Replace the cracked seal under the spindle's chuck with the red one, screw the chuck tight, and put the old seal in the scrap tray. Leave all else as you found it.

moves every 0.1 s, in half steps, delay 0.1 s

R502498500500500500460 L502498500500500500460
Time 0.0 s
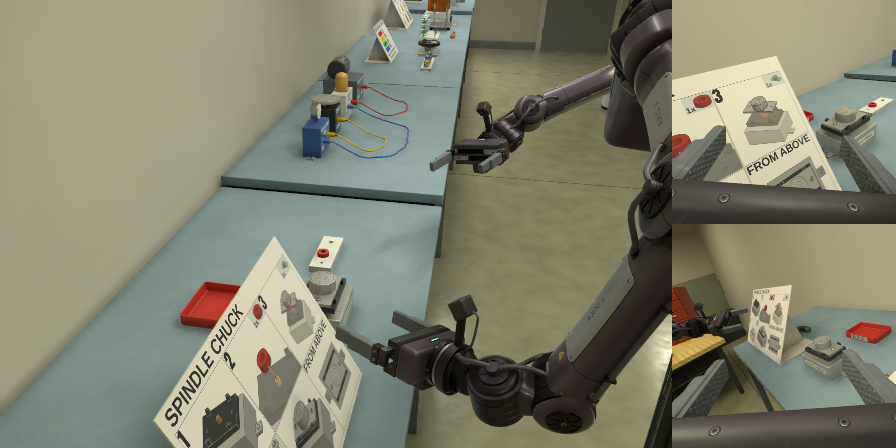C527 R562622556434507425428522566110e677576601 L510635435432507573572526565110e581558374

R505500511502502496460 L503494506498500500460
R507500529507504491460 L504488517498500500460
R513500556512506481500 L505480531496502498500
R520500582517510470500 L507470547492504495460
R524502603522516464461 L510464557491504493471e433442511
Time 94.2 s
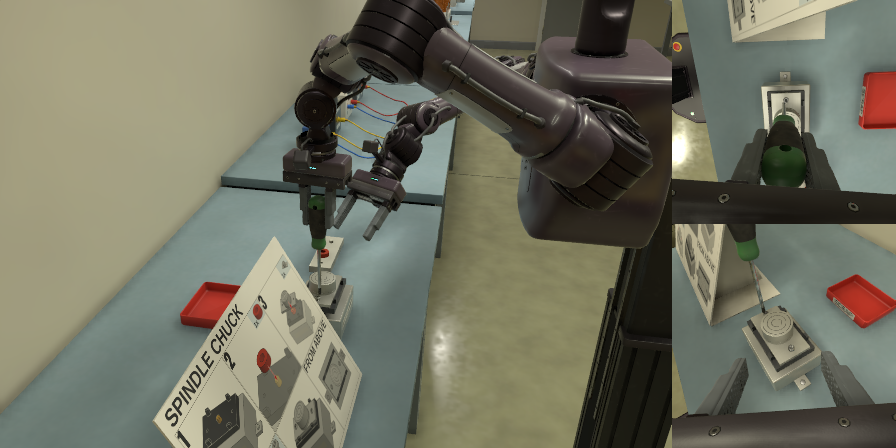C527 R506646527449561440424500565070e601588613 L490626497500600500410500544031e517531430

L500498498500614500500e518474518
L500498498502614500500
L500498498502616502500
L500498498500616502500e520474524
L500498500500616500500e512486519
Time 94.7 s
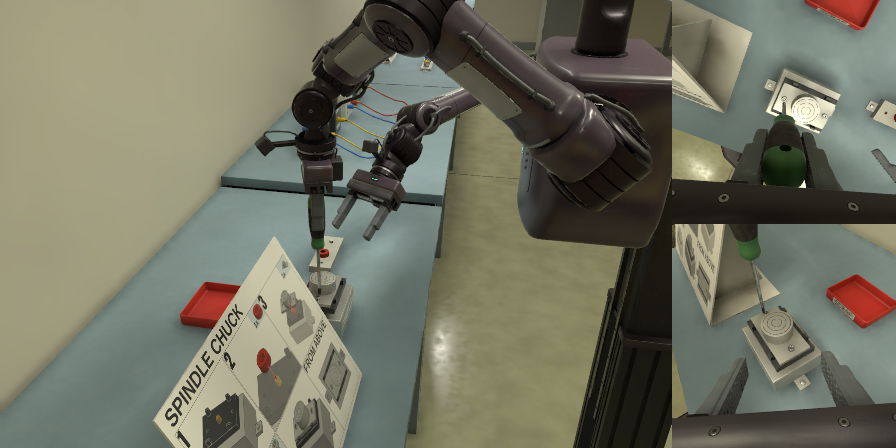C527 R506646527449561440424500565070e601588613 L490626497500600500500500600031e522524433

L502498502500616500500e497504506
L502500500500614500500e494508501
L502498498500614500500e499500506
L504498498500616500500e498504504
L504498498500616500500e496506502
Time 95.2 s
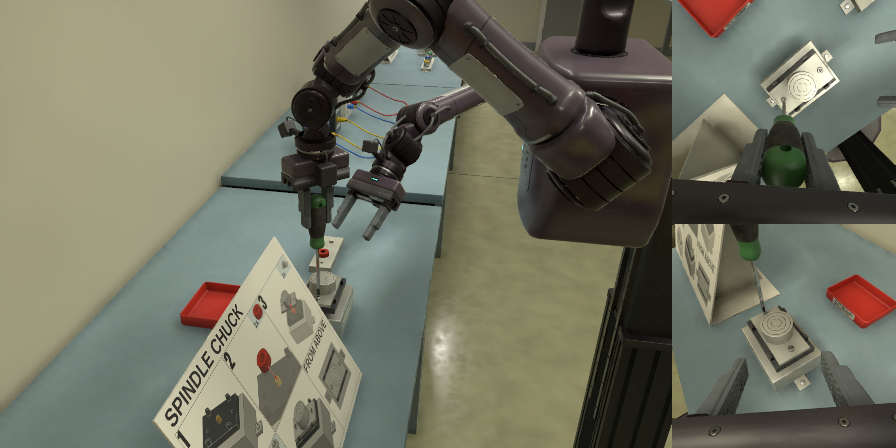C527 R505646527449561440424500565070e601588613 L490625498500600500590500544031e523522436

L504498498500616500500e499502506
L504498498500616500500e498502504
L504498498500610500500e498504504
L504498498500578498500e496506502
L502498496500544498500
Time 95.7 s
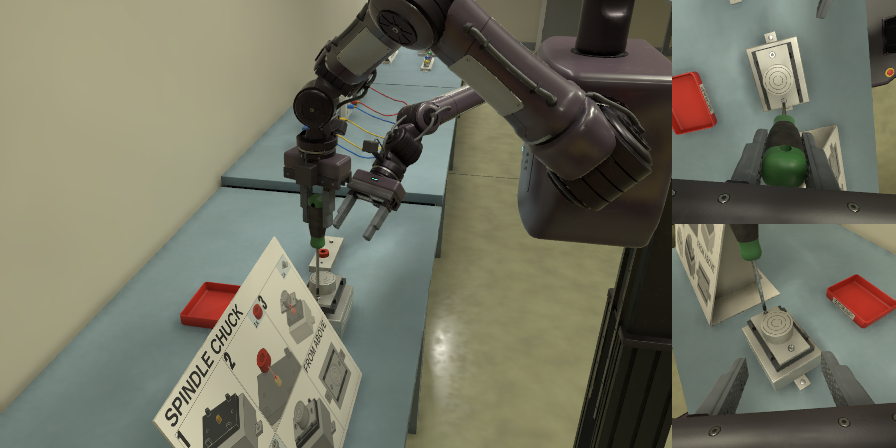C527 R506646527449561440424500565070e601588613 L490625498500600500582500443031e523522435

L502498496500530500500
L502500498500528502500
L502498498500526500500e494506501
L502500498500524500500e488514497
L502508496500516500500
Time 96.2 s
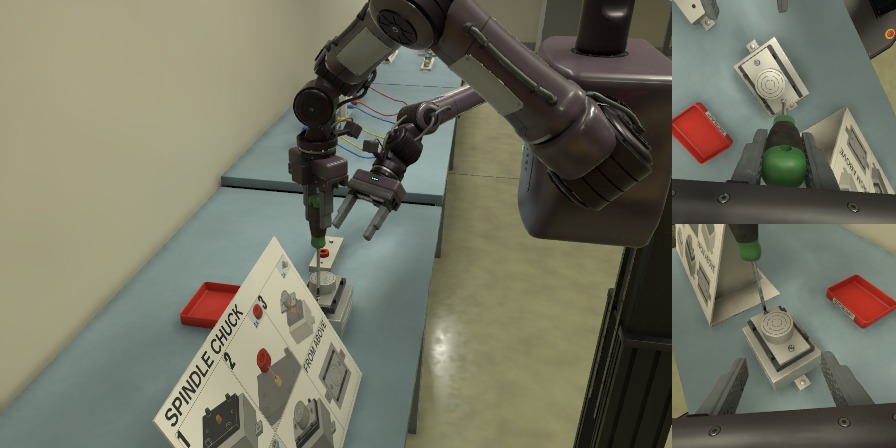C527 R506645528449561440424500565070e601588613 L490625498500600500562500421031e523522436

L502516496
hold
hold
L502504496
hold
L502504496502492500500
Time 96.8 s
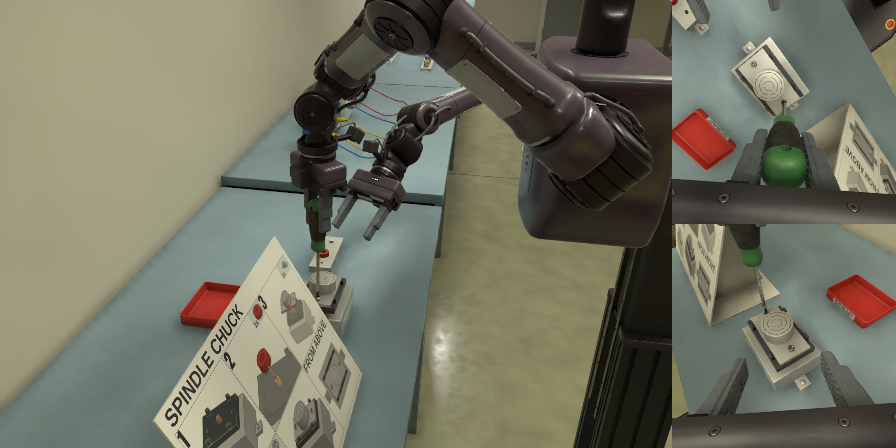C527 R506646527449561440424500565070e601588613 L490627498500600500558500418031e522524436

L502504498500450500500
L500504498500408500500
L500504496502390498500
L501504494502386498500
L501504494500386498500
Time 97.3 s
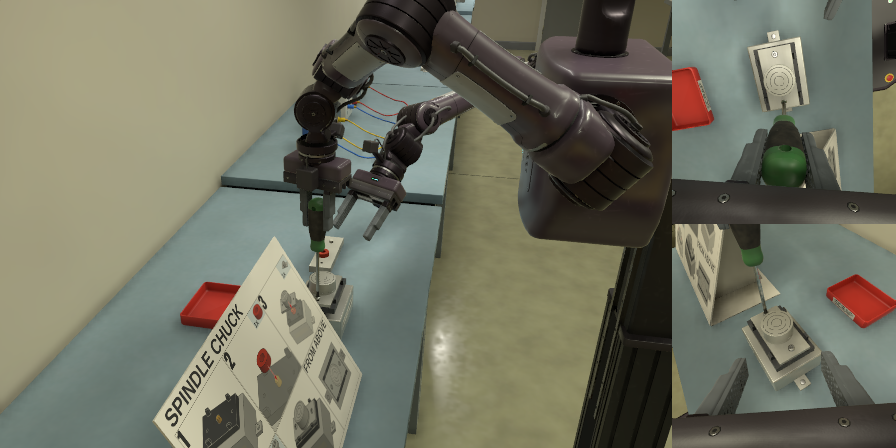C527 R506646528449561440424500565070e601589613 L490627498500600500593500463031e519528433

L501504494500384498500
L503504494500384498500e484528494
L505504494500386498500
L505504494500386498500
L505504492500386498500e494512501
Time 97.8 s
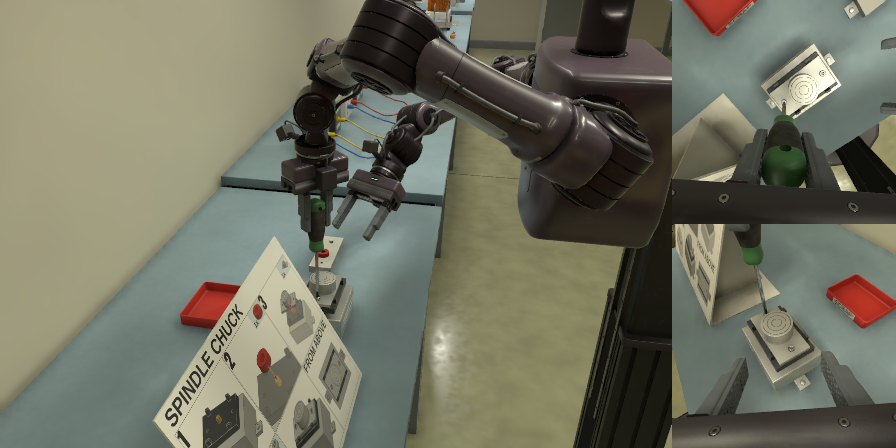C527 R506646527449561440424500565070e601588613 L489627498499600500576500565031e514535430

L505504492500384496500e498504504
L507504495500384496500e497504506
L509504495500386496500e499502506
L509504495500386496500e499502506
L508504497500386496500e498504504
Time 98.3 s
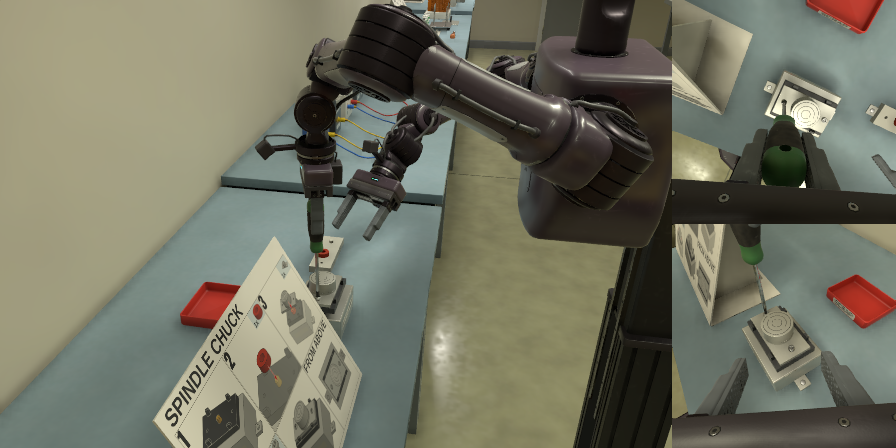C527 R506646527449561440424500565070e601588613 L489627497499600500477499597031e514536429

L508504497500386496500e496506504
L508504497500386496500e498504504
L508504499502386496500e498506502
L508504499502386498500e498504504
L508504501502384498500e496508502
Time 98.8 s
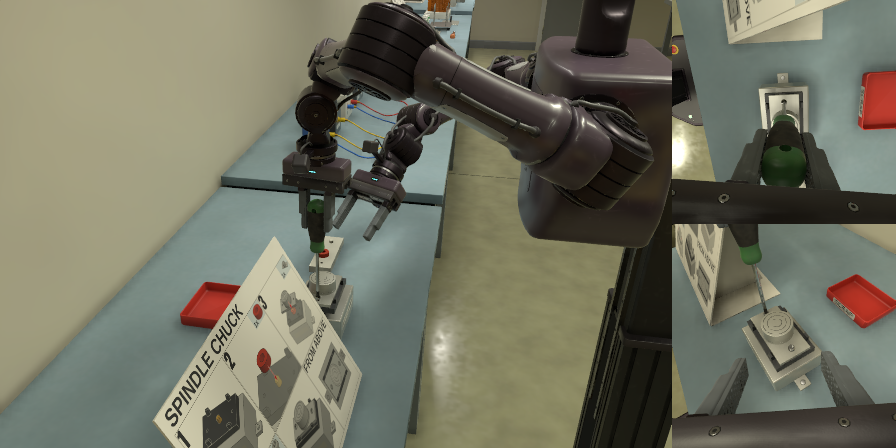C527 R506646527449561440424500565070e601588613 L490627496499600500403499525031e514536429

L506502501502384496500e498506504
L506502501502394496500e498506502
L506494501502434498500
L506484499
L504476498502496498500e506488501
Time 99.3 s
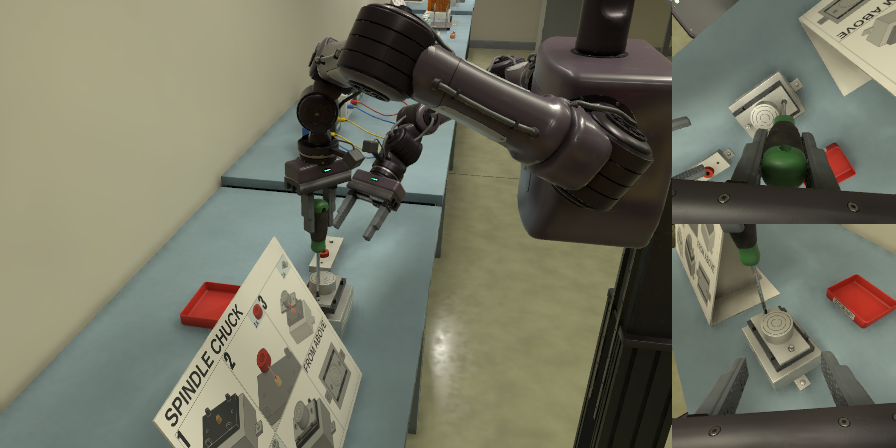C527 R505646527449561440424500565070e601588613 L491627497499600499423499436031e514536429

L502478496e510482505
L502486496
L502494498
hold
hold
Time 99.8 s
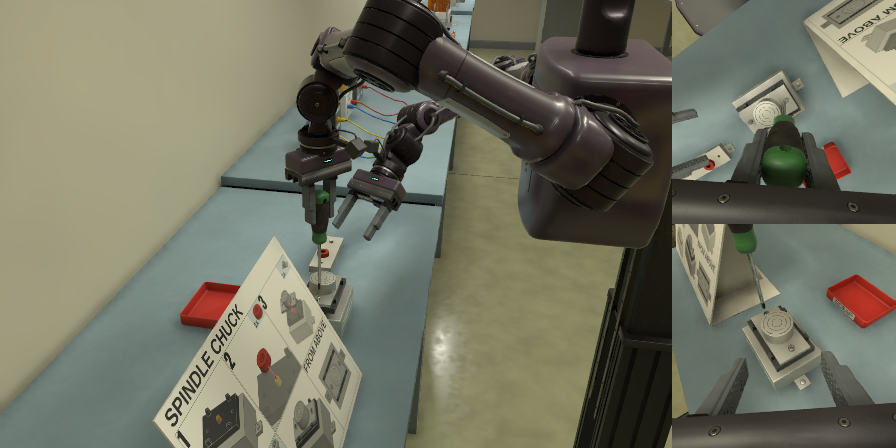C527 R506646527449561440424500565070e601588613 L491623497500600500424500435031e515533429

hold
hold
L502498496
hold
L502498496
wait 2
L500484496500502500500
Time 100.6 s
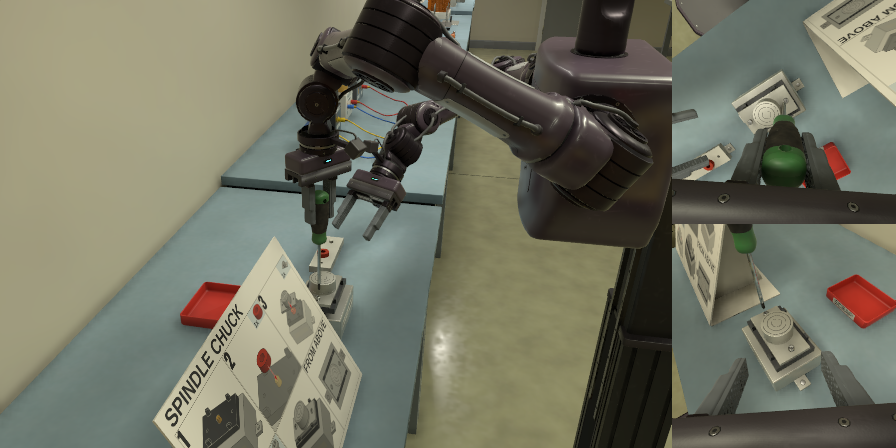C527 R506646527449561440424500565070e601589613 L491623497500600500424500435031e515533428

L500470496502508502500e512476503
L494458495503526506500e520466498
L489454491503546510500e521468490
R500498496500502498500 L481460486503566514500e522472484
R497500490502504496500 L475470485500580518500e522474480
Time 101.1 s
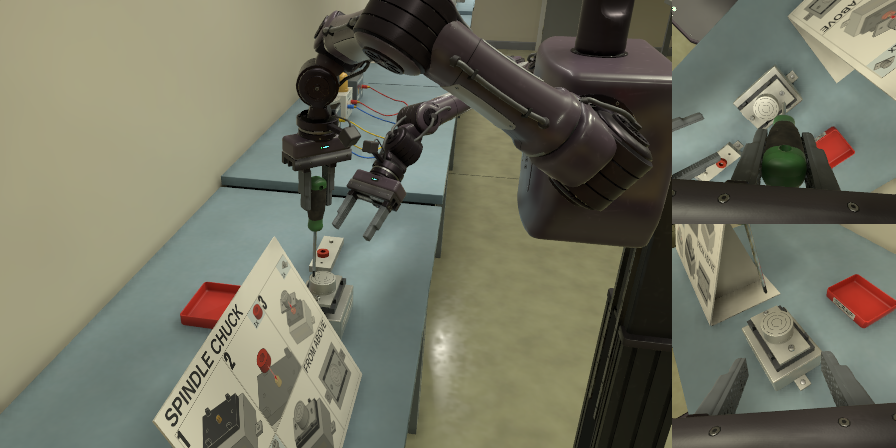C527 R506646527449561440424500565070e601588613 L489615496496600502413497452031e519527426

R488504477507508493500 L471476485498586520500e522476480
R479506464509516487500 L471474485496588522500e522474478
R471508451514524481500 L474474483494588523500e524476476
R468510442516530480500 L476474483491588525500e524478476
R466510440518532480500 L474474483489588527500e526478480
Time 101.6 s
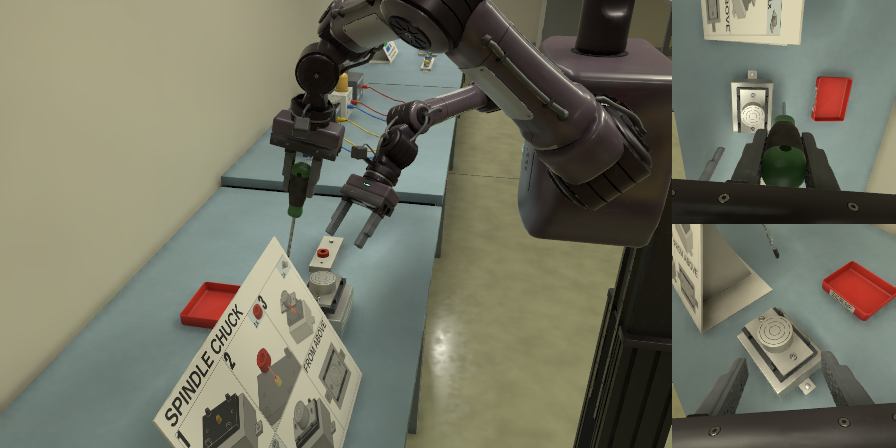C527 R501647520449570451433503574070e588596609 L481607493481598509407479531031e526520420

R467510444518530484500 L472474481485586529500e522484478
R474516457513524489500 L473474471483586530500e508506461
R483526472509516493500 L470472459481584532500e502520440
R492534483504508496500 L466472438477582534500e503532426
R497538492 L463472424473580533500e507542414
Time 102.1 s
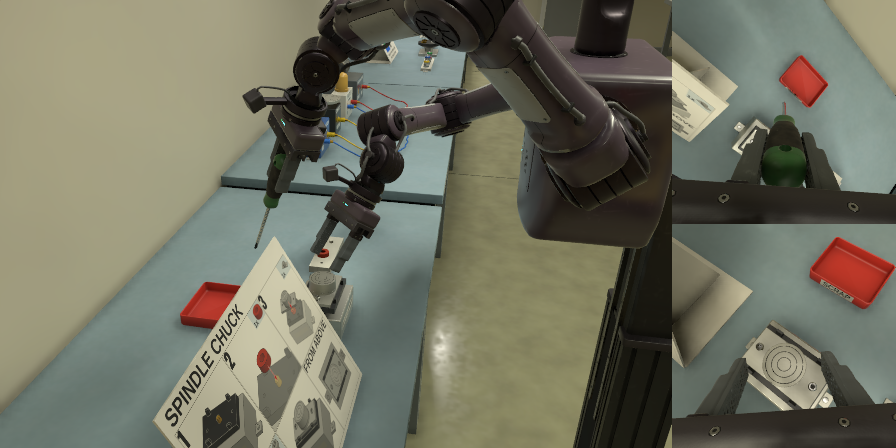C527 R492652508450582473453501588070e563604592 L472601486465592518469471591031e531518408

R498540498 L462474420473578533500e514544417
R498538500 L465476424473570531500e518544425
R498526500 L474482441477552526500e515534447
R500516500 L483488464484534517500
R502508500 L493492485491516509500
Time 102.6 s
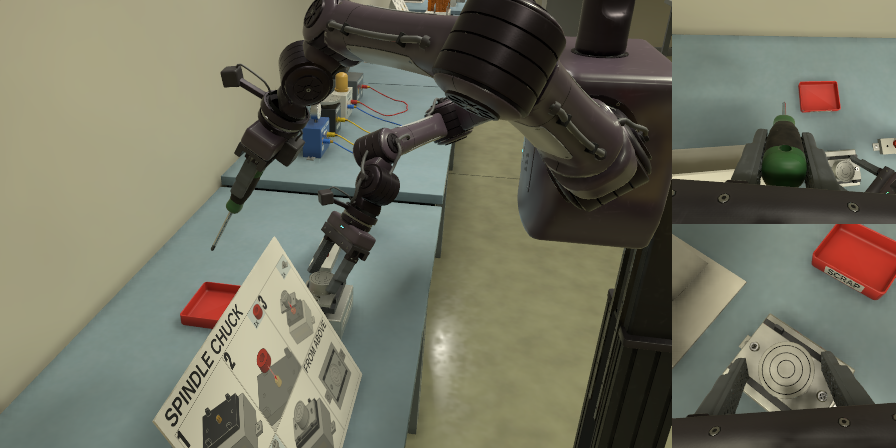C527 R491662506450583474454500589070e564607591 L462594466453585525539495592031e536529386

hold
R502498502
hold
hold
hold
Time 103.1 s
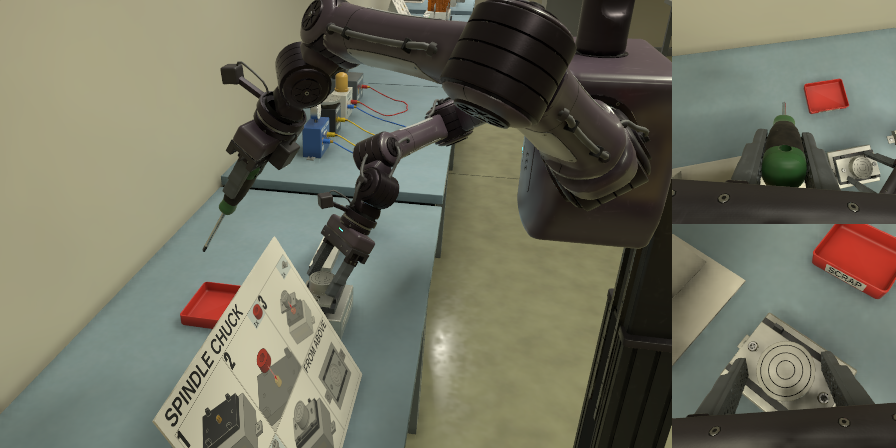C527 R491664506450583474454500589070e564608591 L461594464451584525546500589031e537530385

L504498502
R502498502 L504498504500502500500
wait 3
R502498500500500500460
R502498500500500500460
R502498500500500500460
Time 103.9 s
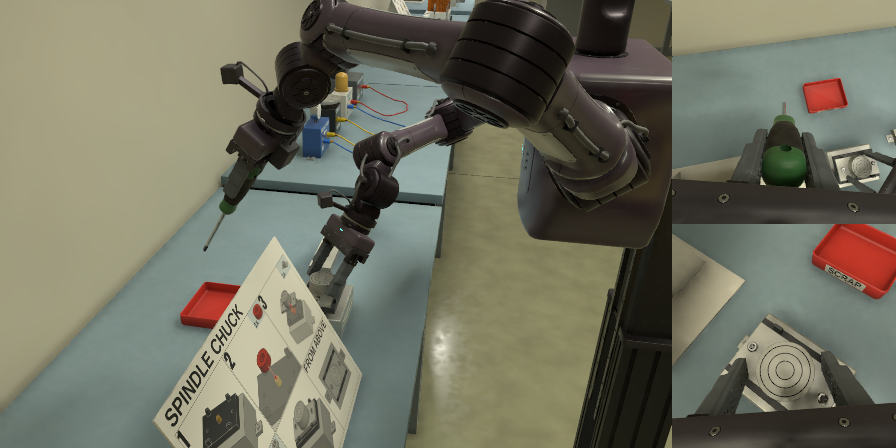C527 R490664506450583474454500589070e564608591 L461594464452584525546500589031e536530385

hold
R502498500500500500460
R504498500500500500490
R504498500500500500490
R504496500500500500490
R504494500
R504488500 L504496500
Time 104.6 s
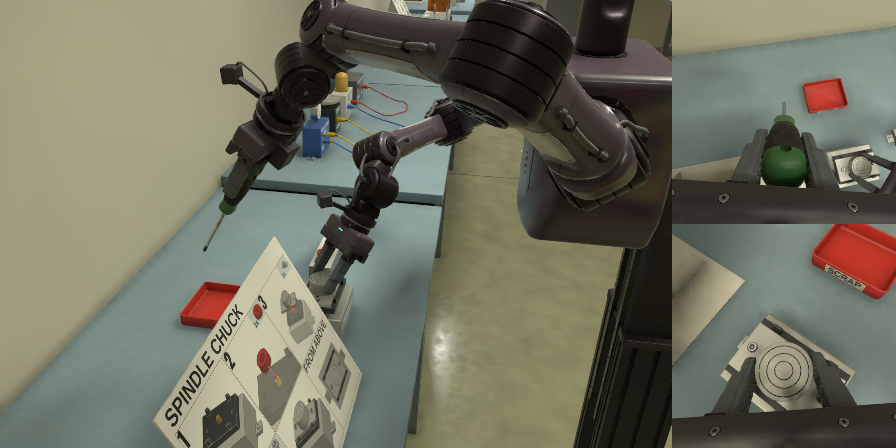C527 R490663506450583474454500589051e564608591 L461594464452584525546500589031e536530385

R504486500
R504488500
R502490500
hold
hold
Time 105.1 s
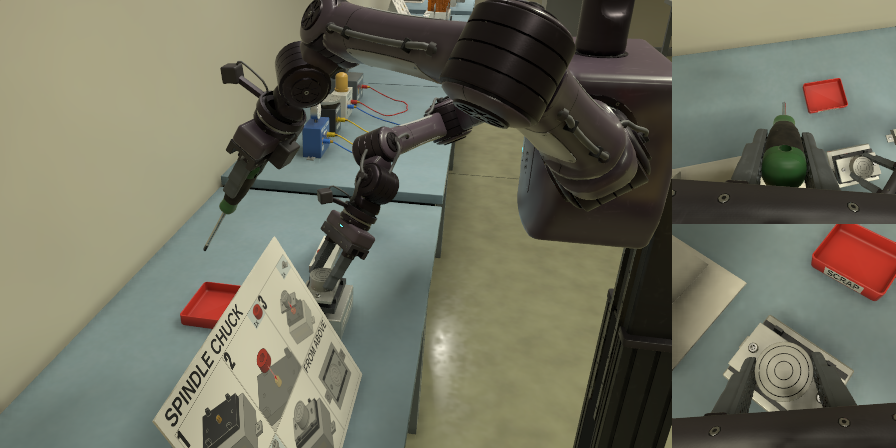C527 R491661506450583474454500589051e563607591 L461594464452584525546500589031e537530385

hold
R504492500
R504484500
R504474502
R504468504
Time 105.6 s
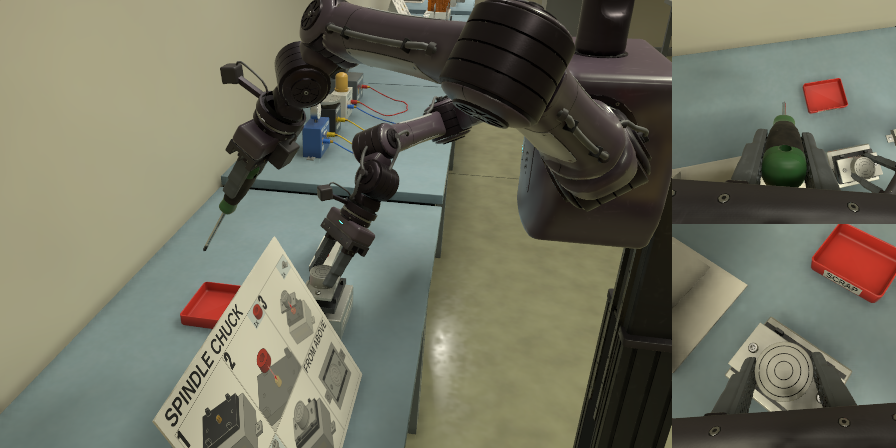C527 R491659506450583474454500589051e563607591 L461594464452584525546500589031e537530385

R510472519
R521480534
R533490556
R541498572
R544502579
